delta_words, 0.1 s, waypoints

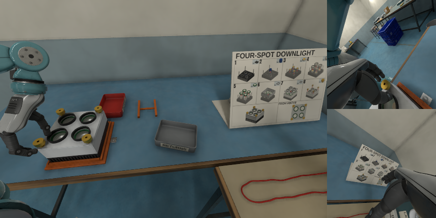R 349 104 197, 0 100 0, 47 0 88, 96, tips 15 -12 123, 21 106 124, 4 106 125. L -355 318 226, 1 100 -1, 14 0 99, 43, tips 16 -17 124, 22 -75 126, 4 -75 125. Base. Camera 436, 0 66 75, 100 0 0

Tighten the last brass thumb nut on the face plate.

R right 0 tipaway 0t500500500 L right 0 close 1t500500500i500500500m500499501 B500500500
